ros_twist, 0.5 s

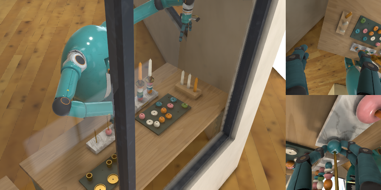R 288 -224 61, -14 40 -91, -95 -31 1, 28, tips 0 -22 146, 12 25 147, -12 22 146. L 445 367 394, 0 0 -100, 0 -100 0, 126, tips 0 75 145, 12 -74 147, -12 -74 147. Base. Camera 963 -1331 1432, -32 67 -67, 90 44 1

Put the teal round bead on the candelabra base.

right_twist: {linear: {x: 0.000, y: 0.000, z: 0.000}, angular: {x: 0.00, y: 0.00, z: 0.00}}
right_gripper: {position: 0.040}
right_thumb: {thumb_x: 0.000, thumb_y: -0.034, thumb_z: 0.006}
right_index: {index_x: 0.000, index_y: 0.032, index_z: 0.005}
right_middle: {middle_x: 0.000, middle_y: 0.029, middle_z: 0.004}
left_twist: {linear: {x: 0.000, y: 0.000, z: 0.000}, angular: {x: 0.00, y: 0.00, z: 0.00}}
left_gripper: {position: 0.126}
left_thumb: {thumb_x: 0.000, thumb_y: 0.000, thumb_z: 0.000}
left_index: {index_x: 0.000, index_y: 0.000, index_z: 0.000}
left_middle: {middle_x: 0.000, middle_y: 0.000, middle_z: 0.000}
cmd_vel: {linear: {x: 0.000, y: 0.000}, angular: {z: 0.000}}
